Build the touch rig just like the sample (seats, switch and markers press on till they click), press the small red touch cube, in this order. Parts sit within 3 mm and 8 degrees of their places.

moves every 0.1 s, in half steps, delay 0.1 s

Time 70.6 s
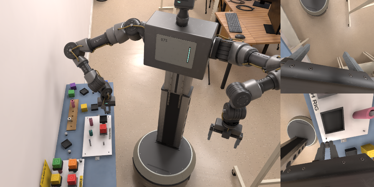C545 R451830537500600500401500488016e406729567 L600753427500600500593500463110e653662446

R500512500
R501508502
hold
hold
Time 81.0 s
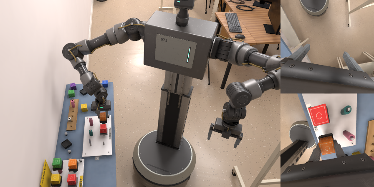C545 R445822522500600500401500489046e406725559 L599753427500600500593500463110e653662446

hold
hold
R500490500
R500472500
R500450500
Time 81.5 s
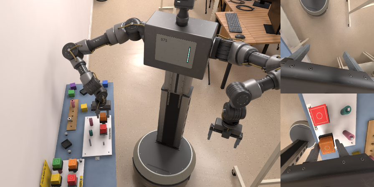C545 R445822522500600500401500489052e406725559 L599753427500600500593500463110e653662446

R499428503
R489430525
R476456562
R466482593502500499480
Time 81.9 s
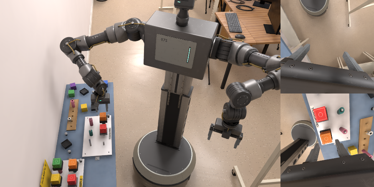C545 R444809523500600500401500489052e403718562 L600753427500600500593500463110e653662446

R463498605
R463508605500500500500
R463512601
R463514601
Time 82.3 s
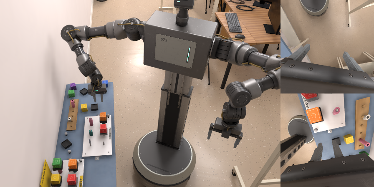C545 R436808546500600500401500489032e401711584 L599753427500600500593500463110e653662446

R463516601
R464520603500498500500
R463524601
R462528599
